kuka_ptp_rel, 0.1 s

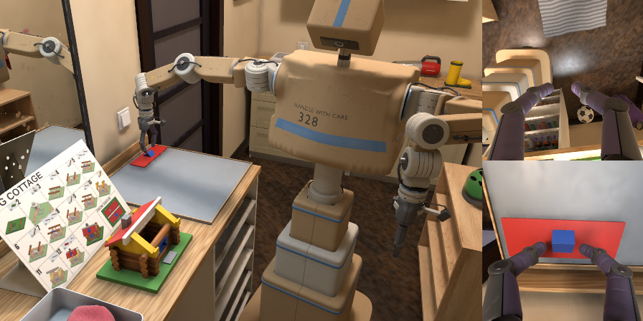R joints 75 92 -126 40 -51 38 41, 63 -779 60, 0 1 -100, 98 17 0, 45, tips 0 -31 146, 0 30 146. L joints 111 41 -105 110 -84 13 -20, 373 289 206, 0 0 -100, 100 4 0, 24, tips 0 20 146, 0 -20 147. Torso joints 519. Base. Camera 1226 306 841, -77 -42 -48, -49 87 3

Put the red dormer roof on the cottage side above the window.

R: PTP_REL {A1 -0.66, A2 -0.44, A3 -1.07, A4 -0.19, A5 1.75, A6 1.07, A7 1.38}
R: GRIP(44.9)
L: GRIP(24.2)
